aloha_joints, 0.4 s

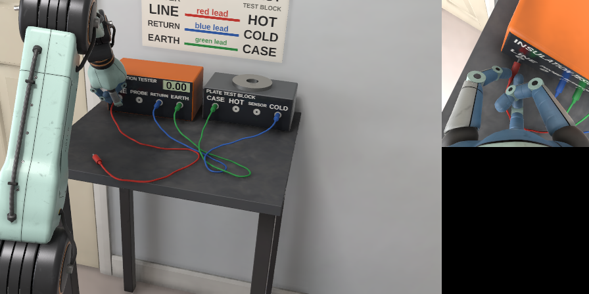R joints -32 11 91 -22 40 118, 556 275 855, 46 13 -88, 27 -96 0, 12, tips 0 -16 142, -18 -10 95, 2 6 142. Torso joints 5. Camera -393 -497 1366, 80 38 -47, 46 -89 6
[-0.561, 0.188, 1.591, -0.384, 0.690, 2.051, 0.08, 0.000, -0.016, 0.142, -0.018, -0.010, 0.095, 0.002, 0.006, 0.142, 0.005]

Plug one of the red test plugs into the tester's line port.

[-0.560, 0.196, 1.580, -0.382, 0.691, 2.048, 0.06, 0.000, -0.005, 0.136, -0.018, -0.010, 0.096, 0.005, -0.011, 0.135, 0.005]
